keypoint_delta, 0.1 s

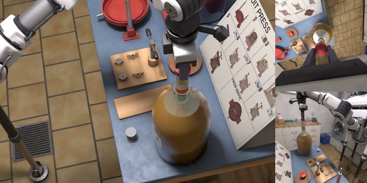R 47 892 664, 0 100 0, 9 0 -100, 39. Camera 1280, -6 83 56, 100 7 0

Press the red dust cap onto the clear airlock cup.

R499513500502500490500500509
